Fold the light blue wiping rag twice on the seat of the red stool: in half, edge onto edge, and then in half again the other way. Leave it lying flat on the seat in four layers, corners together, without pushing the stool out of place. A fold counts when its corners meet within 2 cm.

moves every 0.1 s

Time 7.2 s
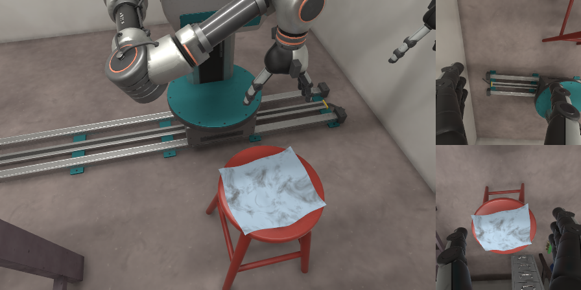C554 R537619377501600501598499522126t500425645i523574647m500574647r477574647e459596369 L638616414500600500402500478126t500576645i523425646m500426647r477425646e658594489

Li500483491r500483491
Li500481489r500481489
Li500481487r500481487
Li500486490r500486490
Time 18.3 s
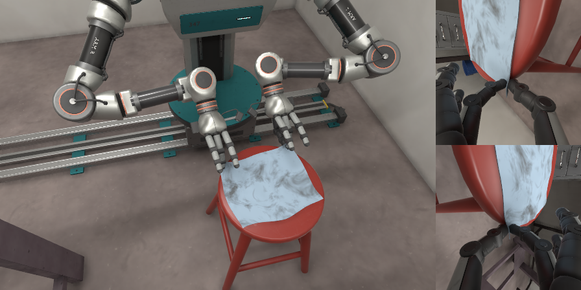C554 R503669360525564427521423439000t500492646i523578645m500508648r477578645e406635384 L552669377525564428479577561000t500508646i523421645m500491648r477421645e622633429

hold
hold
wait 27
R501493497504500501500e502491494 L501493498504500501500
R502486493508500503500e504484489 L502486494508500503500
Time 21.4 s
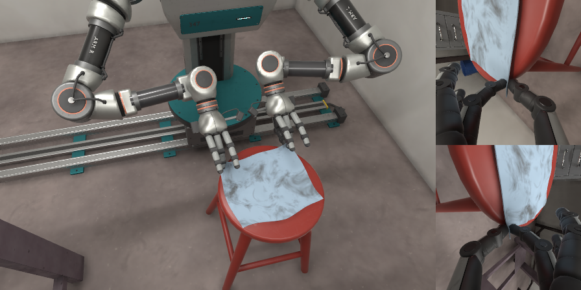C554 R504667359524567430522426436000t500491646i523578645m500508648r477578645e407633383 L553667376525567430478574564000t500508646i523422645m500491648r477422645e622632429

R504481490512500504500e507479486 L503482490512500504500
R506479487516500505500 L504481487516500505500
R505481485518500506500 L505481486517500506500
R505483485518500506500 L505483485517500506500
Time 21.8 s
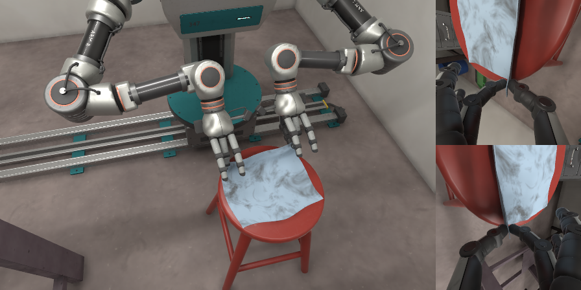C554 R506659353518583448527445421000t500491646i523578645m500507648r477578645e410624377 L554659371518583448473555579000t500508646i523422645m500491648r477422645e624624426

R506485484517500506500 L506486484518500506500
R506487483518500506500 L506488483518500506500m500518492e502479491
R505489483518500506500 L506489483517500506500
R506490483518500506500 L506490483517500506500
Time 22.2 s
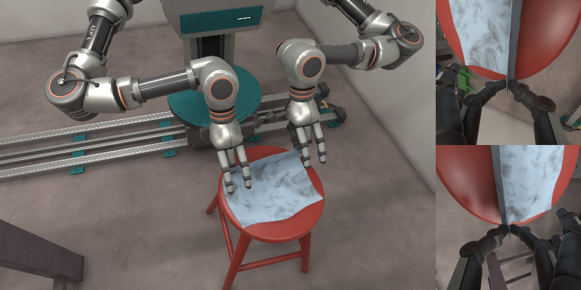C554 R508654346510596472531470410000t500491646i523578645m500508648r477578645e418615372 L557654364510595472469530590000t500508647i523422645m500491648r477422645e625616422

R507492480517500506500 L507492481517500506500
R508494476517500506500 L508494477517500506500
R510498472517500506500t500511495m500483492 L509498473517500506500
R511502469516500506500m500485493 L510502469516500506500
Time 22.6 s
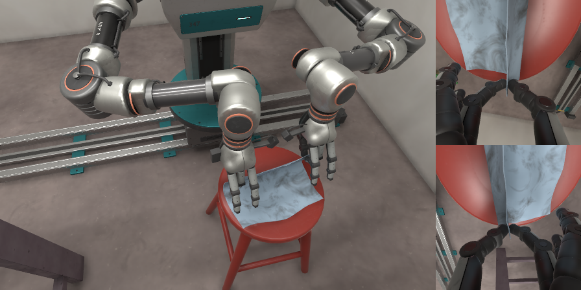C554 R512652336500600498533498406000t500491646i523578645m500508648r477578645e431608368 L560653354501600498467502594000t500508647i523422645m500491648r477422645e620611417

R511510467512500504500t500510496m500486494 L511510468512500505500
R511517467507500502500m500485493e539494499 L512516468507500503500
R510521471502500501500t500511495m500483492e531498502 L511521471503500501500
R507522476t500512495m500482492e525501502 L509522476
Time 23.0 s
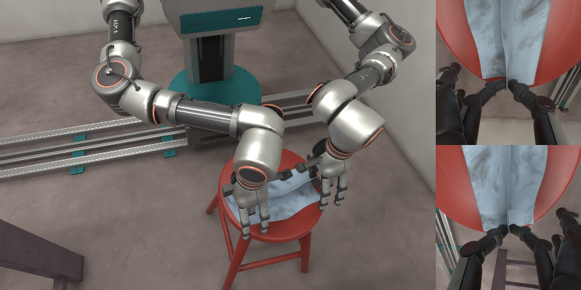C554 R517660323497600509533510406000t500491646i523578645m500508648r477578645e448605368 L565660341496599509468490594000t500508647i523422645m500491648r477422645e611610410

R505519482e518504503 L506519482
R504514487 L504514488
R502508493 L503507494
R500503498499500500500t500511496m500484493
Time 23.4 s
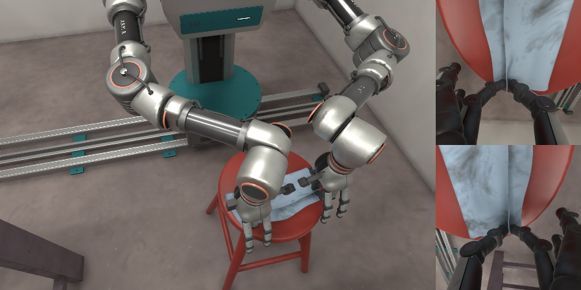C554 R518665318497600508533509406000t500492646i523578645m500508648r477578645e455606369 L567665337497600509468491594000t500508647i523422645m500491648r477422645e607612408

Rt500508497i500501500m500488495r500501500 L500500500
Rt500507497i500505498m500489496r500505498
Ri500507497r500507497
Ri500506497r500506497
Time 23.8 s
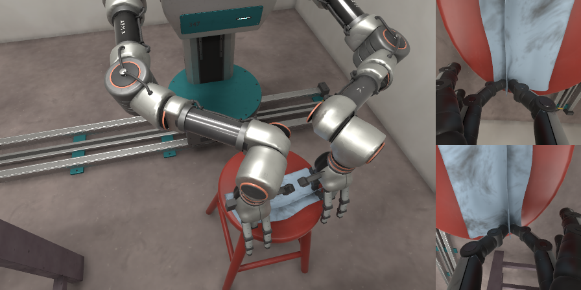C554 R518665318497600508533508406000t500492646i523583643m500508649r477583643e454607369 L567665337497600508468491594000t500508647i523422645m500491648r477422645e607612408

Ri500505497r500505497
hold
hold
Ri500502499r500502499
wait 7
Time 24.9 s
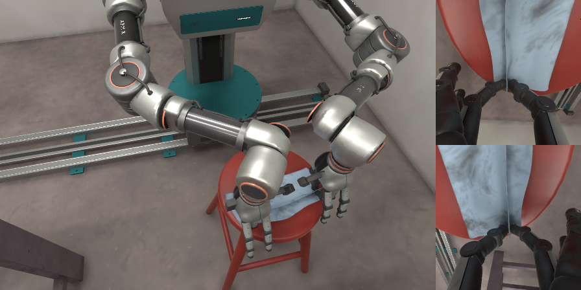C554 R518665318497600508533508406000t500492646i523588640m500508649r477588640e454607369 L567665337497600508468491594000t500508647i523422645m500491648r477422645e607612409

R501500498t500505498i500501499m500491496r500501499 L500500499t500491495i500498499m500514494r500498499
R501500497t500496499i500507495m500501498r500507495 L501500497t500508499i500488494m500496498r500488494
R501500495t500485499i500512491m500513498r500512491 L502500495t500523499i500480488m500476499r500480488
R502500494t500482499i500512491m500517499r500512491 L502500494t500527499i500482488m500469499r500482488
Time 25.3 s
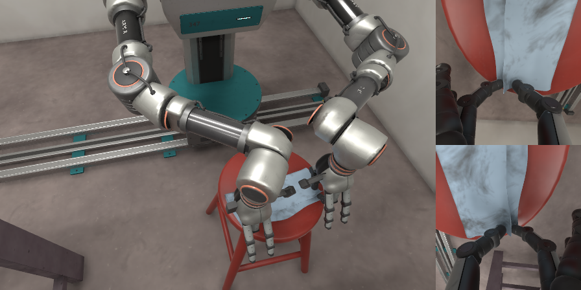C554 R519665316497600508533509406012t500485646i523597634m500514647r477597634e456606370 L567665335497600508468491594022t500519646i523408637m500480647r477408637e607611408

R503500494 L502500493t500523499i500486489r500486489
R503498493i500504497m500508500r500504497 L502499493t500517499m500487500
R502495493 L502496493m500495500
R502492494 L502492494
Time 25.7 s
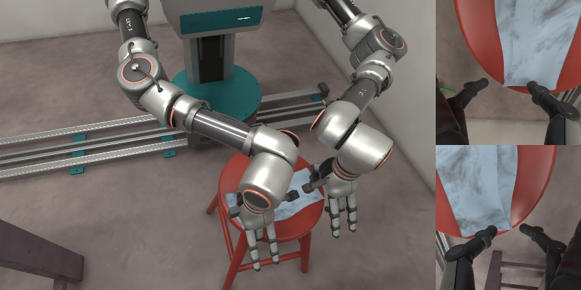C554 R520663314497600508533509406034t500473645i523603629m500525647r477603629e461604370 L568664332497600508468491594061t500539645i523398629m500461647r477398629e604610406

R502487495 L502487495
R500481496 L502483497500498500500
R489474498497500499500 L501488504501492502500
R477470501495499499500 L501496510502486504500e513500506
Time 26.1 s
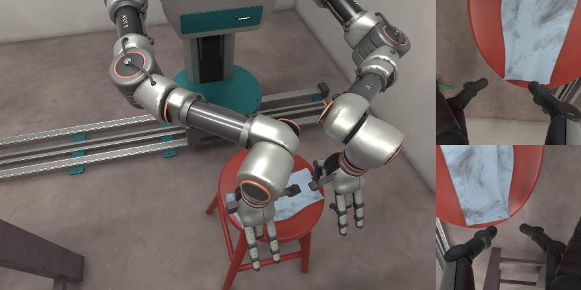C554 R517654312498600505533505406035t500473645i523603629m500525647r477603629e459601369 L569658333494599509460490591062t500541645i523397629m500461647r477397629e605608406

R470472505495499499500 L501499512503482505500
R468476509496499498500e448494494 L501499512503482505500
R465485515 L501500511503482505500
R463493520 L502500510503482505500
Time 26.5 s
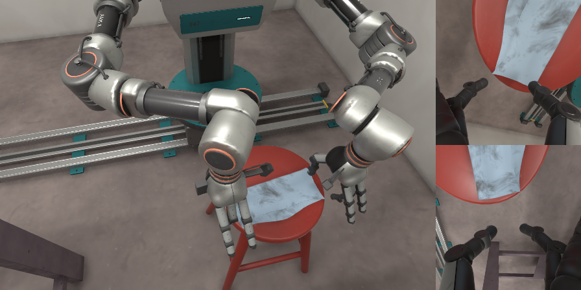C554 R503645317500600499535499406035t500473645i523603629m500525647r477603629e436599366 L569658337484598509437483576062t500541645i523397629m500461647r477397629e611610410

R463497522 L502500509503482505500
R463498523 L502500508502482505500
R463497523 L503501508502482505500
R463498522e459499510 L503501507503482506500
